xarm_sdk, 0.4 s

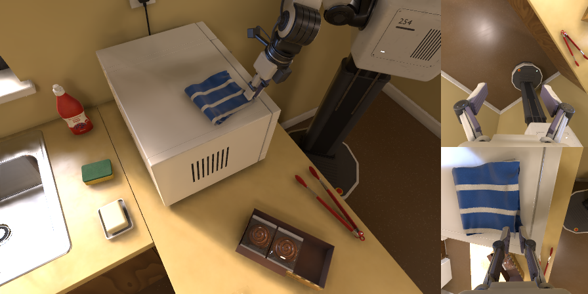R 497 -455 316, 2 -30 -95, -78 59 -20, 17. L 564 246 401, 0 0 -100, 0 -100 0, 96. Camera 1034 -419 844, -54 -12 -84, -27 96 4
right.set_servo_cartesian([497.2, -455.0, 316.4, -168.0, -13.1, -129.5])
right.set_gripper_position(154)
left.set_servo_cartesian([563.6, 246.3, 400.6, -179.9, 0.1, 0.0])
left.set_gripper_position(850)

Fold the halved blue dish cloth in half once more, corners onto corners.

right.set_servo_cartesian([498.2, -454.0, 306.4, -167.6, -12.8, -129.6])
right.set_gripper_position(74)
left.set_servo_cartesian([563.6, 247.3, 400.4, -180.0, 0.1, 0.0])
